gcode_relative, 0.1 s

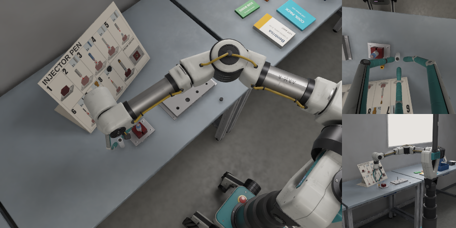R 592 222 107, 0 -1 -100, 50 87 -1, 30, tips 0 -21 200, 18 11 199, -19 10 199. Base. Camera 190 383 1208, 27 -30 -92, -75 -67 0

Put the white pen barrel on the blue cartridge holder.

G91 G1 X0.3 Y-2.6 Z0.5 A0.2 B0.0 C0.0 S29.7
M100 (base) 0.4 -1.2 0.0
